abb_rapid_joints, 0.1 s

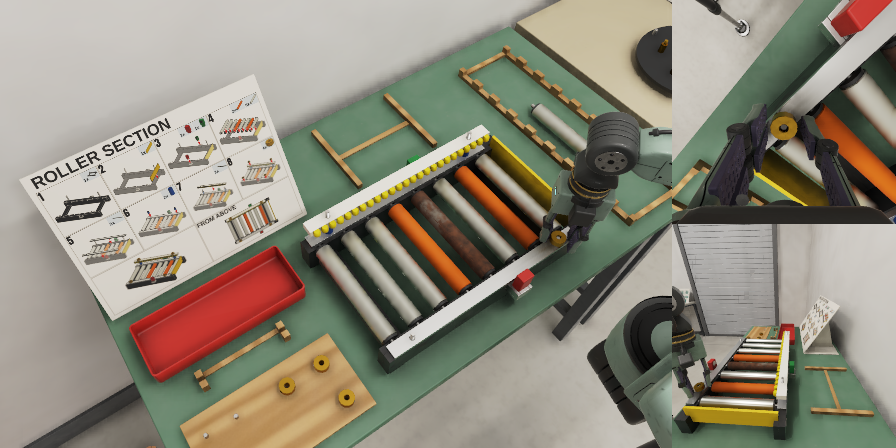R joints 103 108 -66 138 120 -92 -94, 476 -133 942, -1 0 -100, 73 69 0, 36. Torso joints 617. Base. Camera 236 486 1815, 46 -29 -84, -55 -84 -2
MoveAbsJ [103.3,108.2,-66.0,138.2,119.9,-91.7,-94.4], vmax, fine, tool0;
g_MoveTo 35.9;
Set_torso [617.2];
Set_base [0.0,0.0,0.0];

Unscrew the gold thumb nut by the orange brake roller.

MoveAbsJ [104.0,108.3,-66.5,138.5,119.7,-90.6,-68.9], vmax, fine, tool0;
Set_torso [620.5];
Set_base [0.0,-0.1,0.0];
